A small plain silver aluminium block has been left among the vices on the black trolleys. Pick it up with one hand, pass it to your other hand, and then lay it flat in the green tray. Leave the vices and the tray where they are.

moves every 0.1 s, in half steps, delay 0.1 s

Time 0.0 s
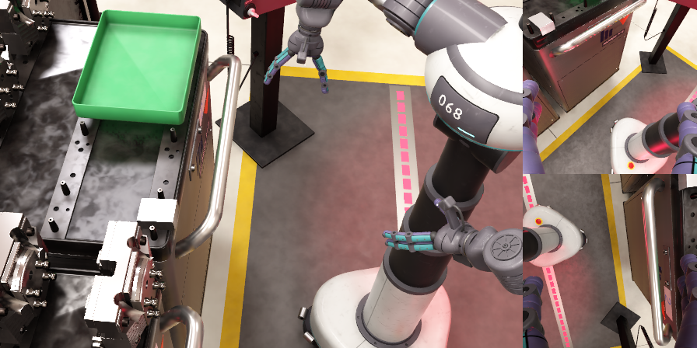C554 R517689435486597479402489516083t500450596i508549597m492549597e522661498 L557688367453557568581497559083t500550596i508451597m492451597e622631338

hold
R493502495498504502500t500504500i500496500m500496500 L495494505503496504500t500496500i500504500m500504500
R480504489495512505500t500505500i500495500m500495500 L486484513505492507500t500495500i500505500m500505500
R467506484493522507500 L478474522508488513500t500495500i500505500m500505500
R457508477491530508500t500504500i500496500m500496500 L469466530509482517500t500496500i500504500m500504500
R451508474488534510500t500502500i500499500m500499500 L464460535512478520500i500501500m500501500
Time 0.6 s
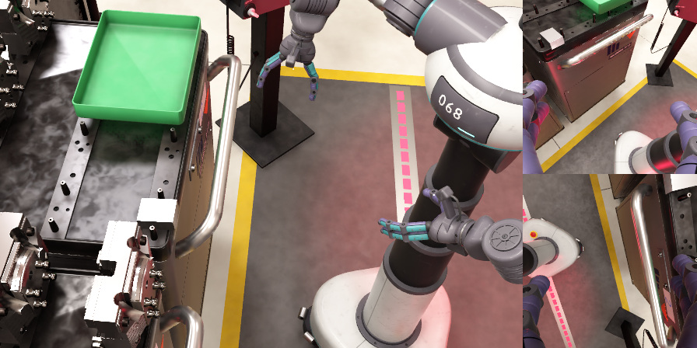C554 R512690432480595477405486528078t500455596i508544597m492544597e521660497 L553684370444550566577500564078t500545596i508456597m492456597e623632337

R449508475488534512500t500513502i500490502m500490502 L464456535514478522500t500487502i500510502m500510502
R449510475488534512500t500499500i500499500m500499500 L466454535514478522500t500501500i500501500m500501500
R449510475488534512500t500502500i500498500m500498500 L466454537514478522500t500499500i500502500m500502500
R449508477488534510500t500513500i500489500m500489500 L468456536512478522500t500487500i500510500m500510500
R451508478488534510500t500498499i500502499m500502499 L471456534512476522500t500502499i500498499m500498499
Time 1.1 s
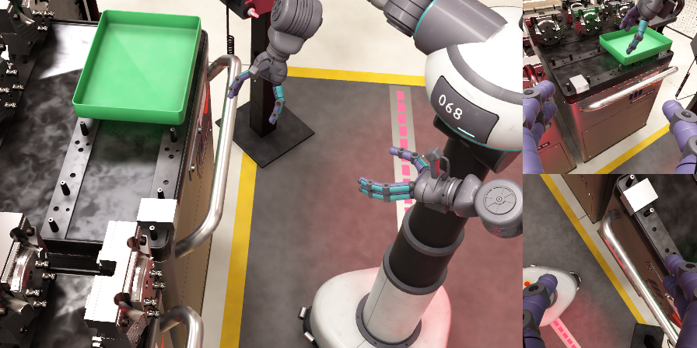C554 R498692425462589476420482558069t500460597i508540598m492540598e517656492 L542672380423529557561505579069t500541597i508460598m492460598e623641332

R453508478488534512500t500507500i500495500m500495500 L475454533512476522500t500503499
R454508480488534512500t500491499i500507499m500507499 L477454530514478522500
R454508482488534512500t500494499 L482462524511482518500
R456508481488534512500 L487472517508488513500
R458508483488534510500 L494482511505494507500
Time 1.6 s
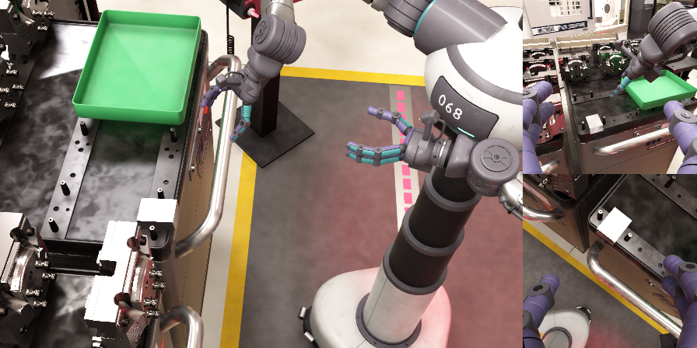C554 R485695419446582481445483582068t500460597i508540597m492540597e513653483 L536661387410509543544506590071t500541596i508459597m492459597e613660328

R459508485488534510500
R459508485488534512500 L500498502500498502500
R461508487488536512500
R463508488488536510500
R463508488488534510500
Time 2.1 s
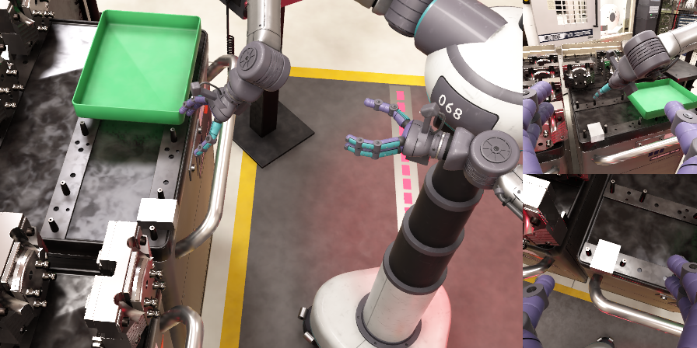C554 R473697415434574492476490597071t500458596i508541597m492541597e510652473 L535659388409506541541506591072t500542596i508459597m492459597e611662329

R466508490490532512500
R468506491490532512500
R474506492490528510500
R481504495493520505500
R489502498496512503500
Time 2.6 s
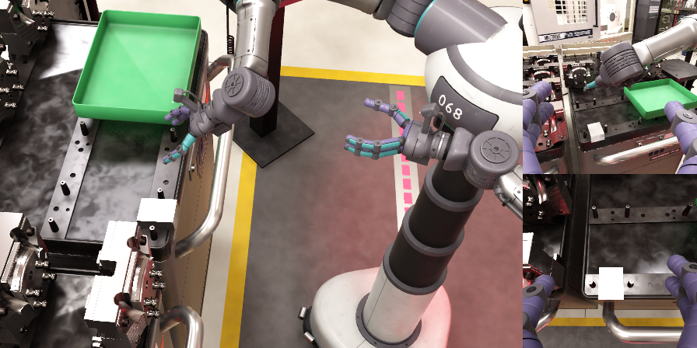C554 R465699413426568504505499600072t500458596i508541597m492541597e508653463 L535659388409506541541506591072t500542596i508459597m492459597e611662329

R496500499
hold
hold
hold
R500502500e498512502 L500504500
R500512500e498520502 L500512500e500512500
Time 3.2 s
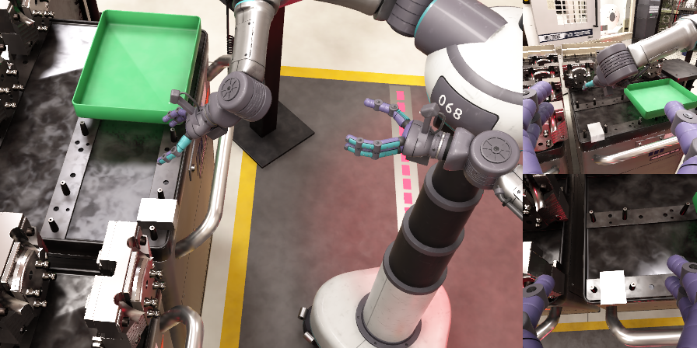C554 R464699412426567506508500600072t500458596i508541597m492541597e508653461 L535659388409506541541506591072t500542596i508459597m492459597e611662329

R500526502e500526500 L500524500e500524500
R502534500e500536500 L500536500e502536500
R502544500e500544500 L502544500e500544500
R500554500e500548498 L502552500e500552500
R500552500e500548498 L500552502e500552500
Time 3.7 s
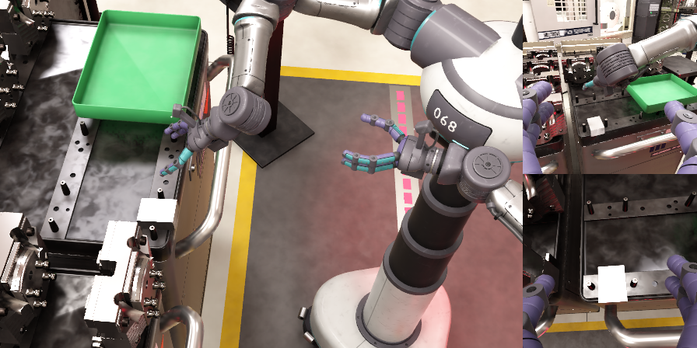C554 R464709412426567506508500600072t500458596i508541597m492541597e507662461 L535669388409506541541506591072t500542596i508459597m492459597e611670329

R500548500e500546500 L500548500e500548500
R500544502e500544500 L500544500e500544500
R500540502e500544500 L500542500e500542500
R500542500e500544500 L500544502e500544500
R500544500e500544500 L500544502e500544500
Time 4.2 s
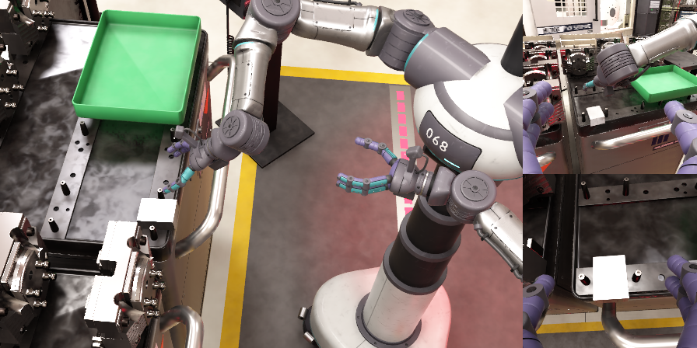C554 R464721412426567506508500600072t500458596i508541597m492541597e507674461 L535682388409506541541506591072t500542596i508459597m492459597e611683329

R502544500e500544500 L502544500e502544500
R502544500e500544500 L502542500e502544500
R500544500e500546500 L500542500e500546500
R500544500e500546500 L500544500e500546500
R500542500e500544500 L500544500e500542500
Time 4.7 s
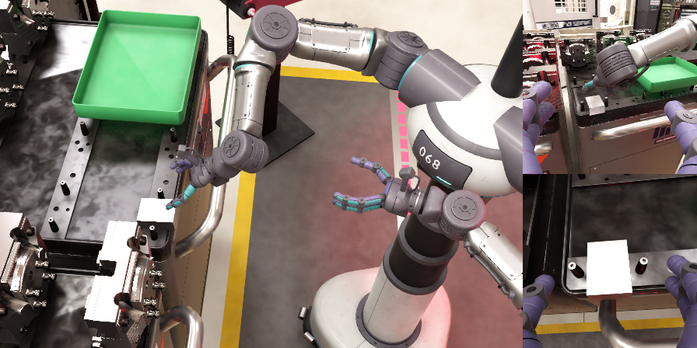C554 R464734412426567506508500600072t500458596i508541597m492541597e507686461 L535694388409506541541506591072t500542596i508459597m492459597e611695329

R500534500e500540502 L500536500e500536500
R500524502e501532504 L500524500e500526500
R500512502e500518502 Le502514500
hold
hold
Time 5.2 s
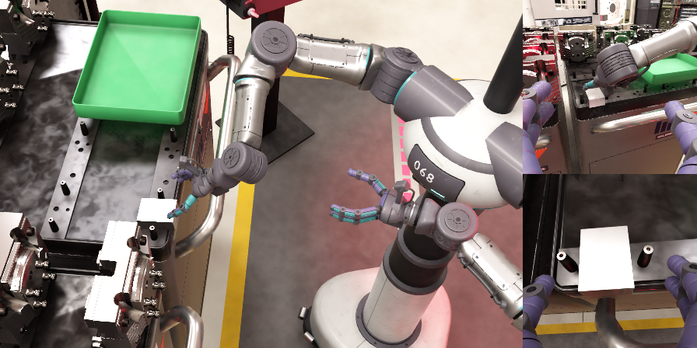C554 R464741413426567506508500600072t500458596i508541597m492541597e507696462 L535701388409506541541506591072t500542596i508459597m492459597e611704329

hold
L500502502
Rt500501500
R498512498t500503500i500499500m500499500
R493528495t500512501i500492501m500492501
R489536494t500502500i500499500m500499500
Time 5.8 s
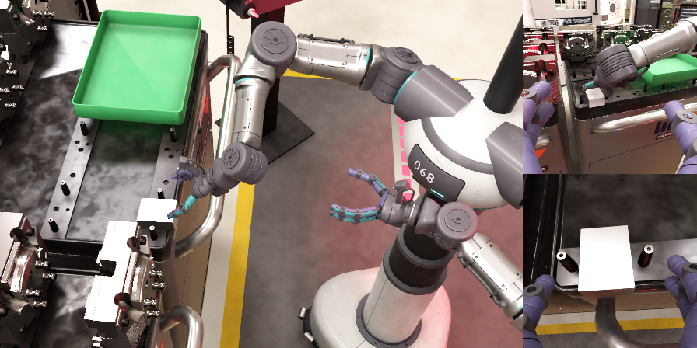C554 R464742412426567506508500600071t500459596i508541597m492541597e507696461 L535701388409506541541506591072t500542596i508459597m492459597e611704329

R489538496t500504500i500496500m500496500
R491536497t500514499i500489500m500489500
R491532497500500502500t500497499i500500499m500500499
R491526497t500498500i500499500m500499500
R492524501t500493499i500504499m500504499
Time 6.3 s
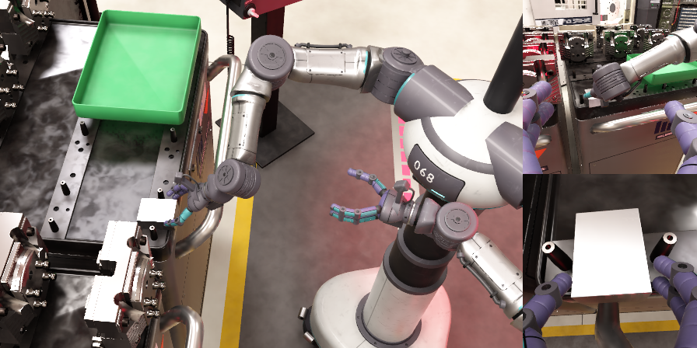C554 R461751411426567506508500600050t500470597i508532597m492532597e506700457 L535701388409506541541506591072t500542596i508459597m492459597e611704329

R496516501
hold
hold
Rt500503500i500499500m500499500
Rt500506500i500495500m500495500
Rt500506500
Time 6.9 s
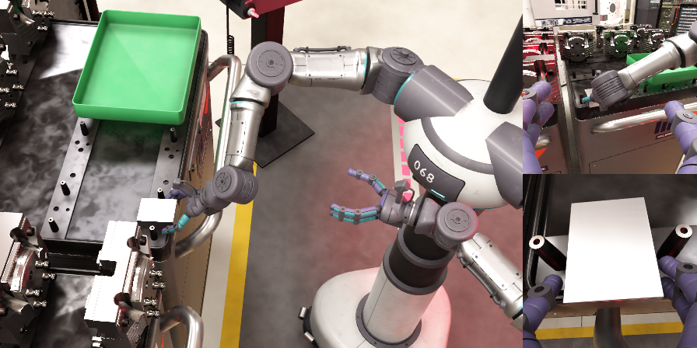C554 R460755411426567506508500600059t500464596i508535597m492535597e506702456 L535701388409506541541506591072t500542596i508459597m492459597e611704329

Ri500494500m500494500
Ri500495500m500495500
R500500500i500499500m500494500
Rt500499500i500498500m500498500
Rt500516498i500486499m500487499
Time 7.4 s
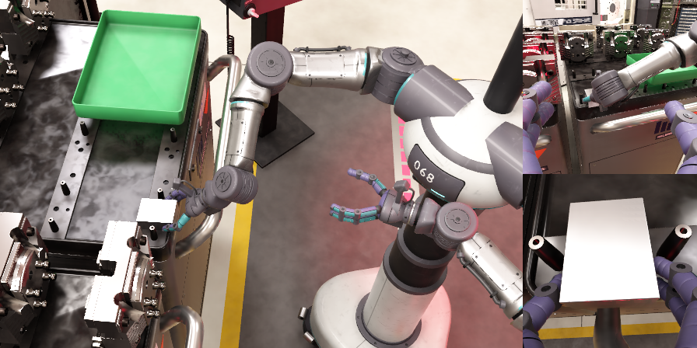C554 R460755411426567506509500600050t500468596i508531597m492530597e506702456 L535701388409506541541506591072t500542596i508459597m492459597e611704329

Rt500531491i500474495m500476495
Rt500538484i500468490m500468490
hold
Rt500538482i500466488m500466488
R508488501
R518472499
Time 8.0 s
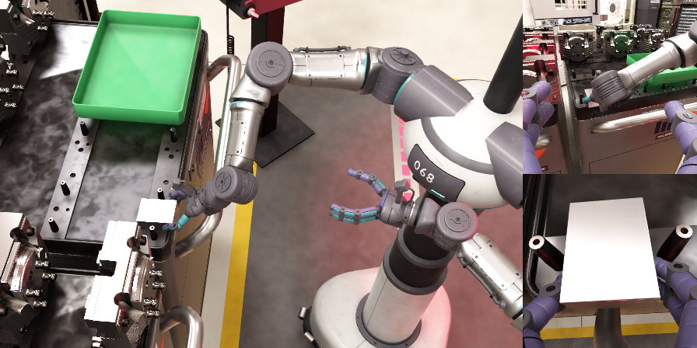C554 R460755411426567506509500600045t500471596i508528597m492528597e506702456 L535701388409506541541506591072t500542596i508459597m492459597e611704329

R536470498498504502500 L502500500
R552478497499510504500
R551490499499518508500
R535500504500528512500
R521506506500532514500
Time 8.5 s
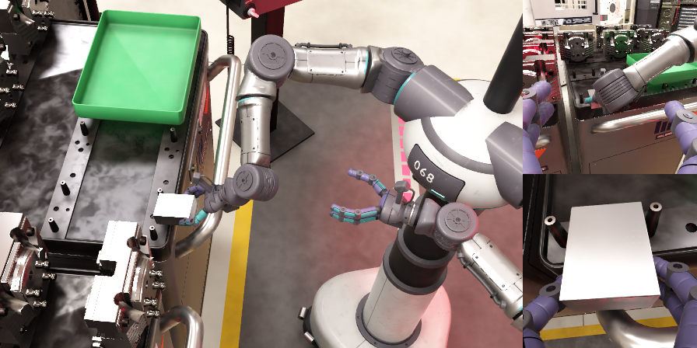C554 R469750411424564511516501599045t500472596i508528597m492528597e507699456 L535701388409506541541506591072t500542596i508459597m492459597e611704329

R515508505501534516500
R515508505501532516500
R516506507499530514500
R513504506498526513500
R509504505500520510500
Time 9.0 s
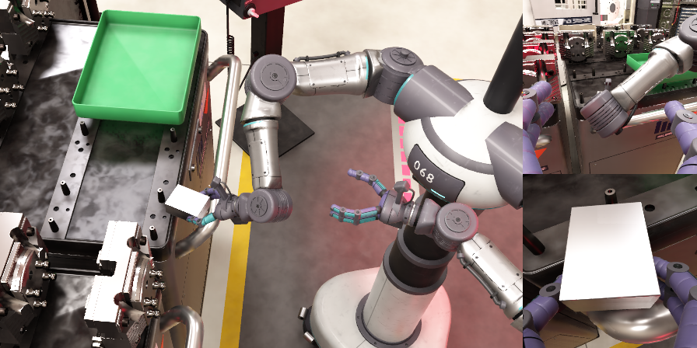C554 R474752413423554534544506590045t500472596i508528597m492528597e507702447 L535701388409506541541506591072t500542596i508459597m492459597e611704329

R506502501501512506500
hold
hold
R500504502
R500512502
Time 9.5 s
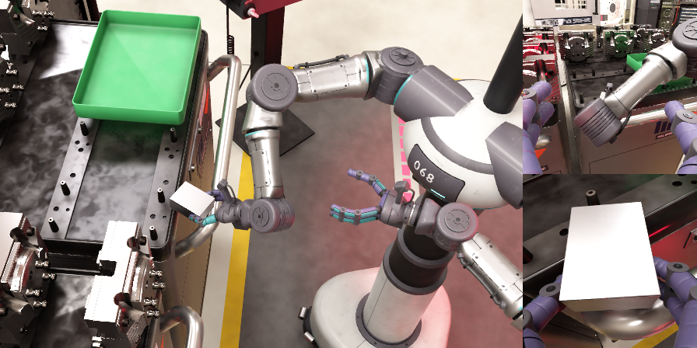C554 R475753414425551542552508585045t500472596i508528597m492528597e508704444 L535701388409506541541506591072t500542596i508459597m492459597e611704329

R500516500
R500514500
R500512500
R500512502t500530490i500473493m500473493
R500508502t500511498i500490499m500490499
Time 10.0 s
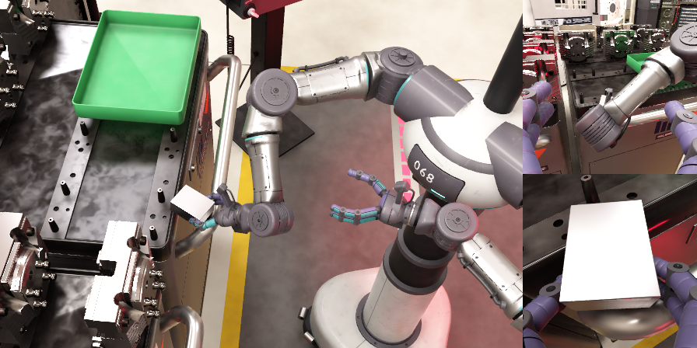C554 R475756414425551542552508585045t500472595i508528597m492528597e508706444 L535701388409506541541506591072t500542596i508459597m492459597e611704329

Rt500499500i500501500m500501500
hold
Ri500501500m500501500
R500502500t500501500i500501500m500501500
Rt500498500i500503500m500503500
Rt500495500i500505500m500505500
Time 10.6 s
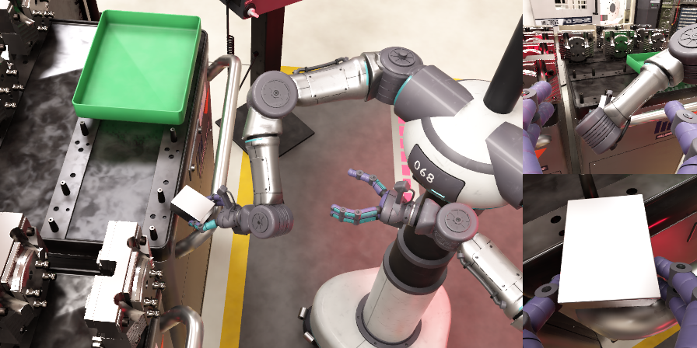C554 R475758414424550542552508585050t500469595i508531597m492531597e508707443 L535701388409506541541506591072t500542596i508459597m492459597e611704329

Ri500504500m500504500
Rt500497500i500502500m500502500
hold
Rt500501500
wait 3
R511480496t500498501i500501500m500502500
R521460490500498500500t500495501i500505500m500505500
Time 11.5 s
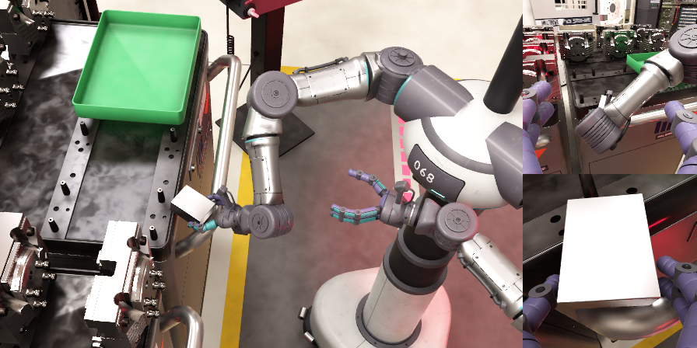C554 R475758414424550542552508585058t500465595i508534597m492534597e508707443 L535701388409506541541506591072t500542596i508459597m492459597e611704329

R520446488500494500500e504454497
R512440490500490500500e506440501
R497440494502480500500e505446517
R484444499502472500500
R470448505502468500500
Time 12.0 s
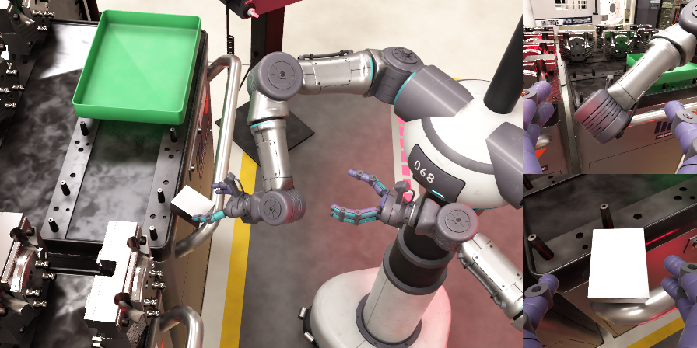C554 R478744411421550535544507589067t500460596i508539597m492539597e509695445 L535701388409506541541506591072t500542596i508459597m492459597e611704329

R463454509502464500500
R463460511502464500500
R464460515502464500500
R467458518502464500500
R469458520500464502500
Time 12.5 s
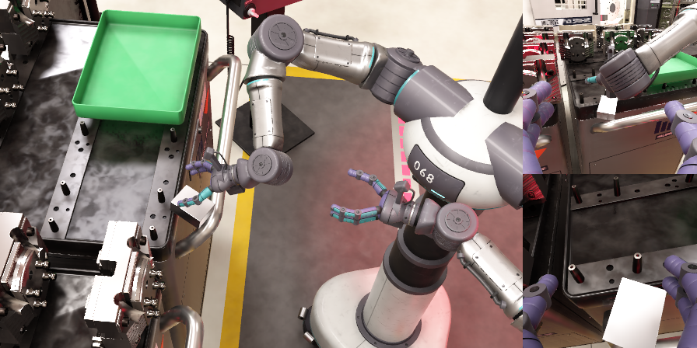C554 R469732413414550509514505599067t500460596i508539597m492539597e509688460 L535701388409506541541506591072t500542596i508459597m492459597e611704329

R472460523500464502500
R474460527502464500500
R479458528502464500500
R483460531502464500500
R488460535502464500500
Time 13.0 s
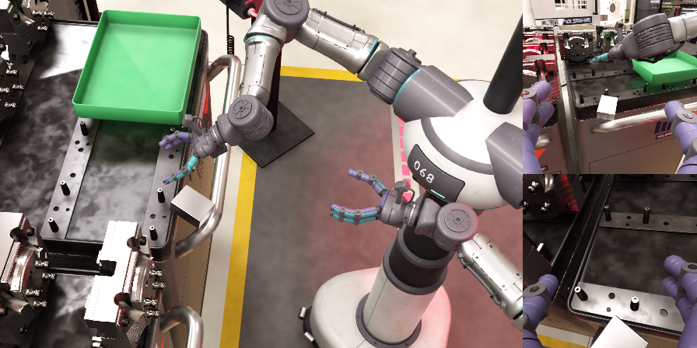C554 R461721419416550480480504598067t500460596i508539597m492539597e513689480 L535701388409506541541506591072t500542596i508459597m492459597e611704329

R492460536502462500500
R496460537502462502500
R500460536502464502500 L496498503t500499500
R505460538502464500500 L479498510i500501500m500501500
R511460537502464500500 L458500518
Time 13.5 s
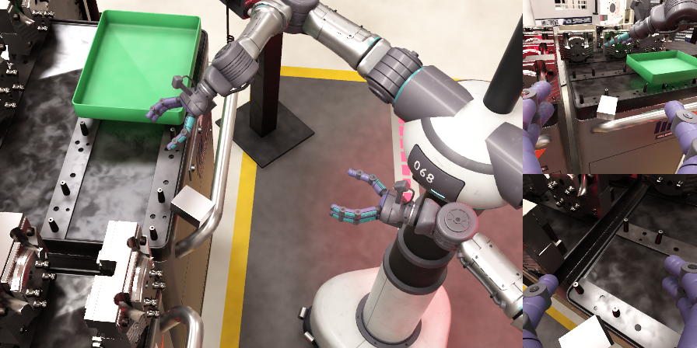C554 R460710428427551454448503585067t500460596i508539597m492539597e520697495 L535701388409506541541506591072t500542596i508459597m492459597e610704329

R515460536502462502500 L434500528
R518460535504462501500 L417500537
R522460535504464499500 L408500541
R526460534502464500500 L406500541
R530460531502462502500 L408498543
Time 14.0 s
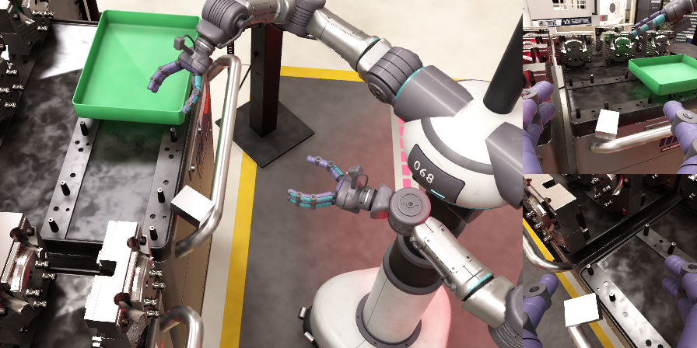C554 R464699438447552433422501563067t500460596i508539597m492539597e523703500 L516701396409506541541506591070t500541596i508459597m492459597e592703337

R530460531502462502500 L408498543500500500500
R530462531502464500500 L412500542
R529464527502468500500 L417500537
R524472520502474500500 L436498528
R517480513500482500500 L456498518
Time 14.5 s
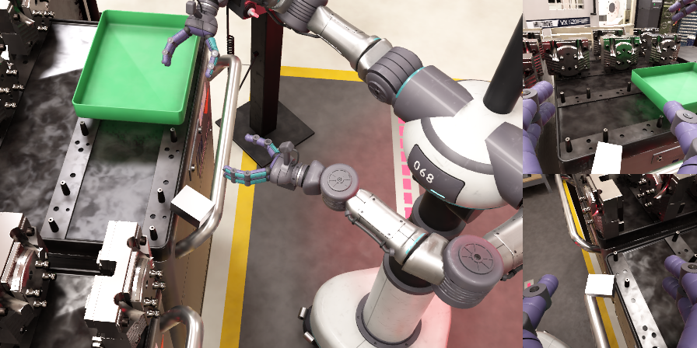C554 R472689446471553420406500534067t500460596i508539597m492539597e524700500 L492701407409506542542506591070t500541596i508459597m492459597e575701355

R509488506500490500500 L479498510
hold
hold
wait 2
L500500498
R502506500e500508502 L500506498e500504500
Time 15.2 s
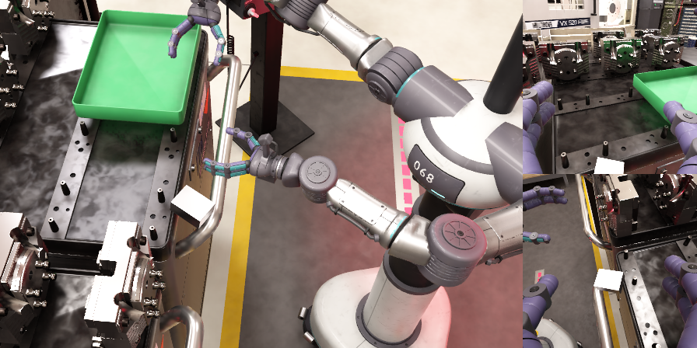C554 R474686448479553418403500526067t500460596i508539597m492539597e524698499 L486701409409506541542506591070t500541596i508459597m492459597e571700361

R502516500e500520502 L500516500e500516502
R500528500e500530500 L500526500e500528500
R500538500e500538502 L502536500e500538500
R500546500e503546504 L502546500e500546498
R500542500e500544502 L500544500e500544500
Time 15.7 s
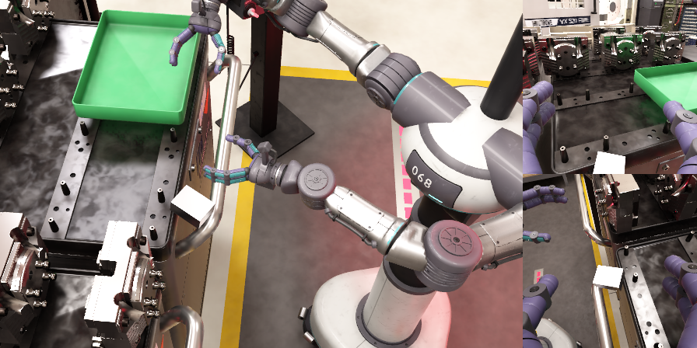C554 R474692448478553418403500526067t500460596i508539597m492539597e524704499 L486707409409506541542506591070t500541596i508459597m492459597e571706361

R500536500e500536500 L500536500e500536500
R502532500e502534502 L502532500e500532500
R502532500e502534502 L502532500e500532500
R500534500e500534500 L500534500e500534500
R500530500e500532500 L500532500e500532502
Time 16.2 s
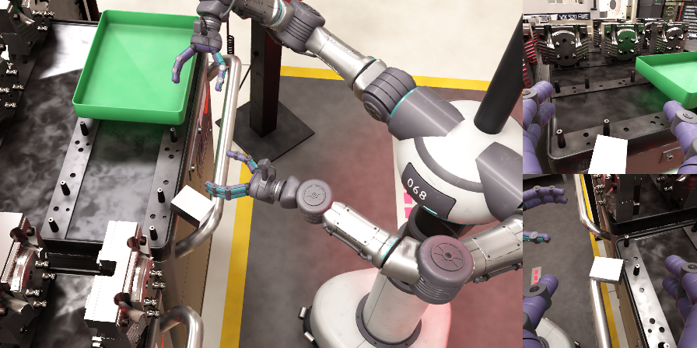C554 R474703448478553418403500526067t500460596i508539597m492539597e524715500 L486717409409506541542506591070t500541596i508459597m492459597e571716361

R502530500e500534500 L500532500e500532500
R502530500e500532500 L500530500e502530502
R500540500e500540502 L500538500e500540500
R500536500e500538500 L502536500e500538500
R500536500e500536500 L502536500e500536500
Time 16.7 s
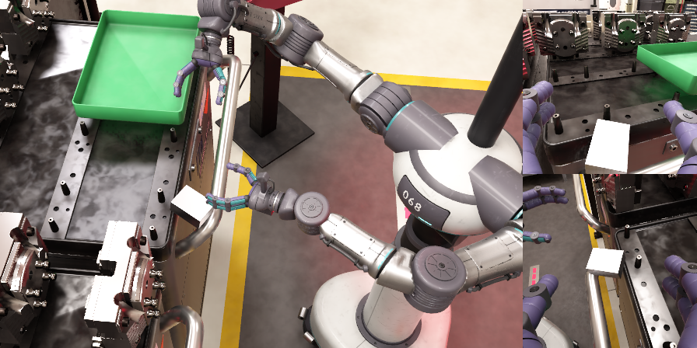C554 R474712448478553418403500526067t500460596i508539597m492539597e524724500 L486727409409506541542506591070t500541596i508459597m492459597e571725361

R502536500e500538500 L500538500e500538500
R500534500e500536500 L500536500e500536500
R500534500e500534500 L500534500e500534500
R502530500e502532500 L502530500e500532500
R500536500e502538500 L502534500e500538500
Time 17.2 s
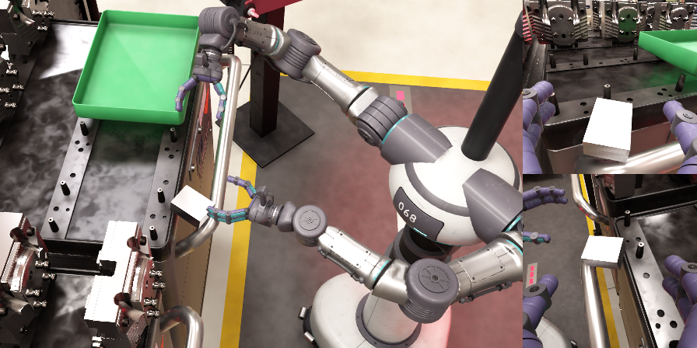C554 R474722448478553418403500526067t500460596i508539597m492539597e524734500 L486737409409506541542506591070t500541596i508459597m492459597e571735361

R500540500e500542500 L500540500e500540500
R500536500e500538500 L500536500e500536502
R500526500e500528498 L500526500e500526502
R502512500 L500512500e500514502
Le502506500
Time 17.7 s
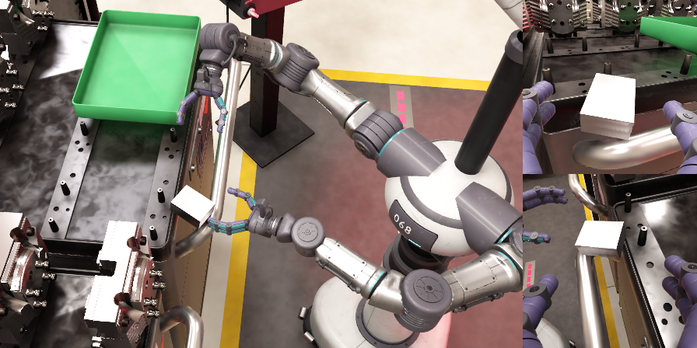C554 R474731448478553418403500526067t500460596i508539597m492539597e524743499 L486746409409506541542506591070t500541596i508459597m492459597e571745361

hold
hold
L491516504500502502500t500499500i500502500m500502500
L481530507t500497501i500503501m500503501
L473534511502502502500t500488501i500510501m500510501
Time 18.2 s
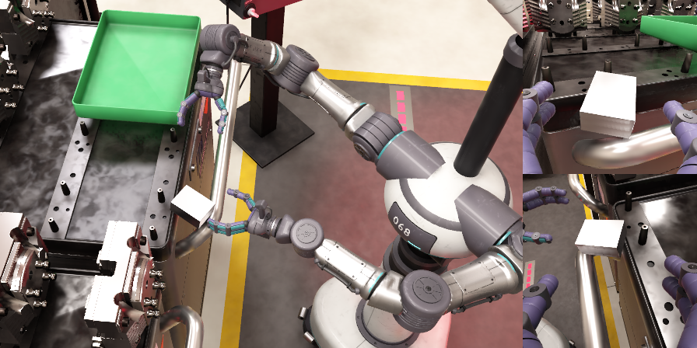C554 R475731448478553418403500526067t500460596i508539597m492539597e524744499 L485747409409506542542506591070t500541596i508460597m492460597e571747362

L472534511503502504500t500498500i500503500m500503500
L473528511t500499500i500501500m500501500
L478520512t500492499i500507500m500507500
L480514512t500503499i500499499m500499499
L482510511t500500499i500501500m500501500
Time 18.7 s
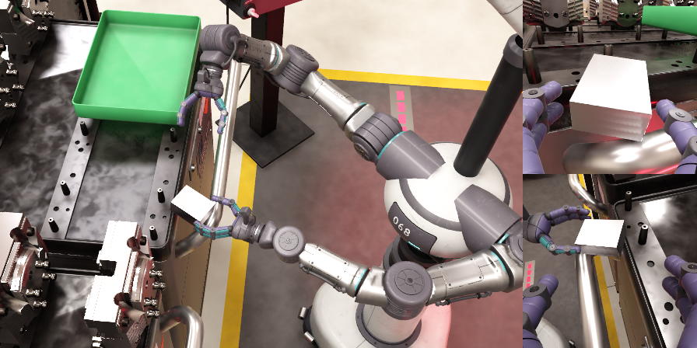C554 R474731448478553418403500526067t500460596i508539597m492539597e524744499 L478755412410503543543505590059t500535597i508465597m492465597e567754371

L489506506t500505499i500496499m500496499
R500500500
Lt500501500
Lt500497500i500502500m500502500
Lt500493500i500506500m500506500
Lt500494500
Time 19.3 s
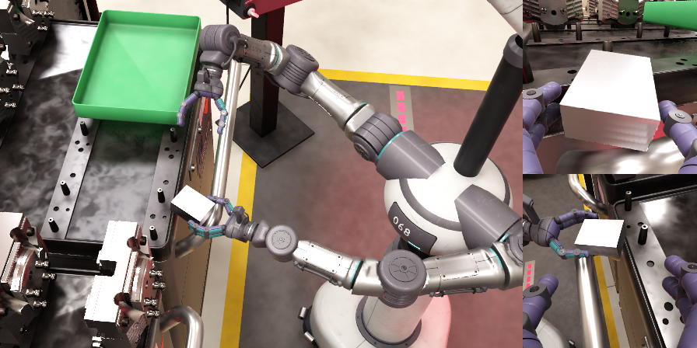C554 R474732448478553418403500526067t500460596i508539597m492539597e524744499 L475757414410503543543506590060t500536596i508465596m492465596e566754376

Li500505500m500505500
Lt500503500i500505500m500505500
Li500505500m500501500
Lt500501500i500501500m500501500
Lt500483499i500512499m500512499
Lt500468492i500524495m500524495
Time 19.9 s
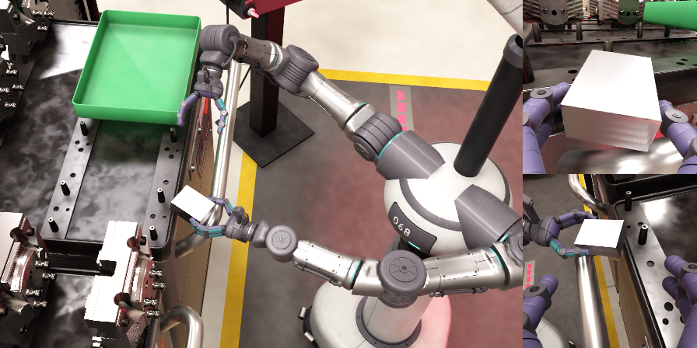C554 R474732448478553418403500526067t500460596i508539597m492539597e523744499 L475757414410503543543505590052t500534596i508471597m492470597e566754376

Lt500460484i500532490m500532490
hold
L502496500t500461482i500533488m500533488
L511482494
R502500498 L520464486
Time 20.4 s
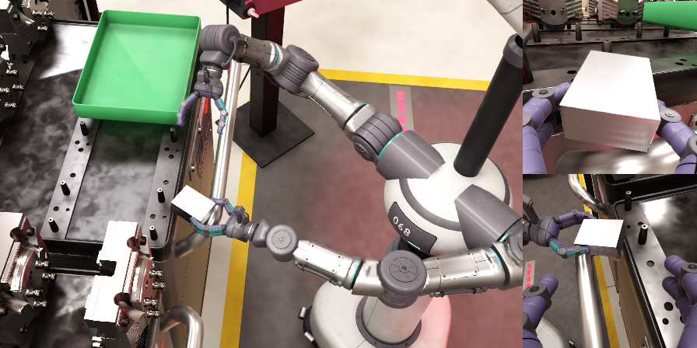C554 R474732448478553418403500526067t500460596i508539597m492539597e524744499 L475756414410504543543506590046t500529596i508473597m492472597e566754376

R510502486499494504500 L527452481500502500500
R519504470497486509500 L531450478496506501500
R530508454496478511500 L538458471490510500500
R539510442494472513500 L546468463484516499500
R544512437495468515500 L550480459479520498500
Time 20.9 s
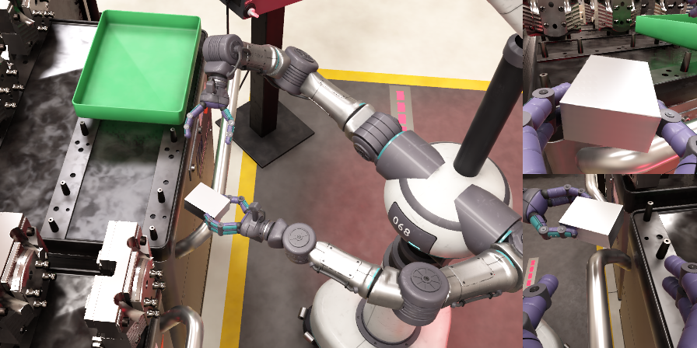C554 R479733440485550415401494514067t500460596i508539597m492539597e523745499 L484745408412506548548510587046t500529596i508473597m492472596e571743364

R545512435495468517500 L552490458477522498500
R545514435495468517500 L555494456475524498500
R548514437495468515500 L557496455475524496500
R550514438495468515500e488496488 L559496455475524496500
R550514438495468515500e487492484 L561496455475524496500
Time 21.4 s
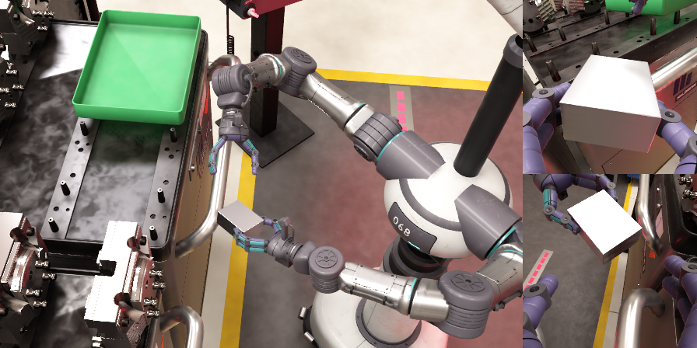C554 R492737423505545411403479485067t500460596i508539597m492539597e523745498 L499744396425521562566526571046t500530596i508473597m492472596e582728353

R548514441495468515500 L561496455475522498500
R547512447495472515500 L558498459477522498500
R538510461496478511500 L545498468482518499500
R526506473497484509500 L531498478487512498500
R514504487499492504500 L514498489
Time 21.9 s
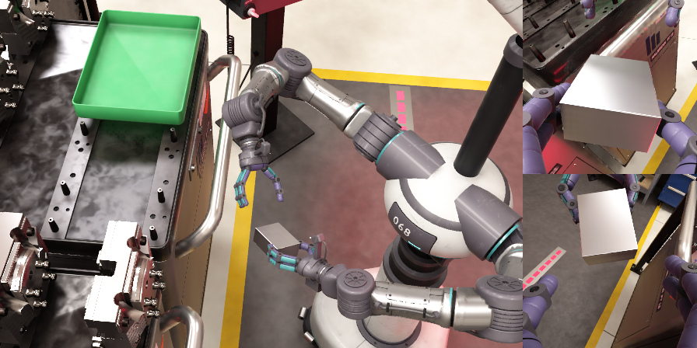C554 R504740409522542412413467463067t500460596i508539597m492539597e519742494 L514744386438536569578537551046t500530596i508473597m492472596e594720347

hold
L500498500
R500498500
R501500496i500499500m500499500
R503506483t500501500
R509514470502498500500
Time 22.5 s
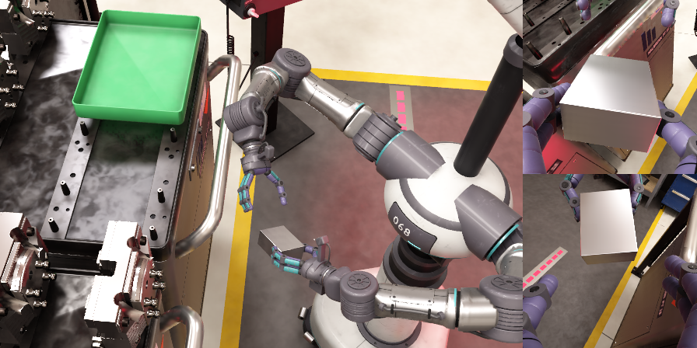C554 R506740408523542412415465461067t500460596i508539597m492539597e519741493 L515744385439538570579537549046t500530596i508473597m492472596e596719347

R511520459
R510520456502498498500i500498500m500498500
R511516459502498498500t500502500i500499500m500499500
R511512468t500510501i500491501m500491501e486500476
R510508474t500500499i500498500m500498500
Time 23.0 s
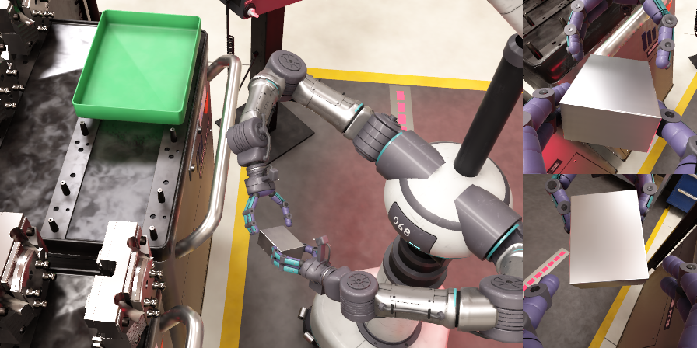C554 R508745398525543413415467459065t500461596i508538597m492537597e516737487 L515744385439538570579537549046t500530596i508473597m492472596e596719347

R508506478t500501500i500498500m500498500
R506504489t500511499i500490500m500490500
Rt500499500i500501500m500501500
R500500500t500498500
Rt500503500i500495500m500495500
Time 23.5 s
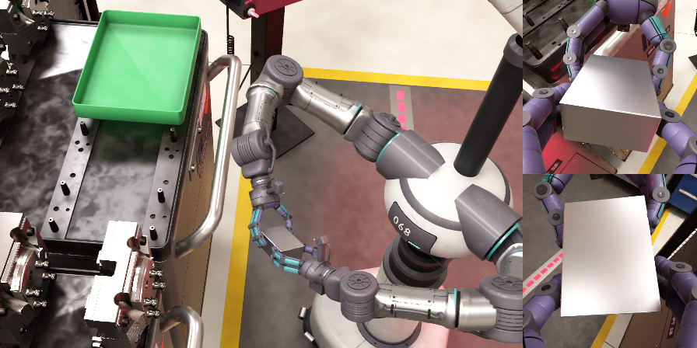C554 R510747393525543413415467459050t500469597i508530597m492530597e514737483 L515744385439538570579537549046t500530596i508473597m492472596e596719347

Rt500522496i500480497m500481497
Rt500537487i500469492m500469492
Rt500503500i500497500m500497500
Rt500519496i500486498m500485498
Rt500533488i500474493m500474493
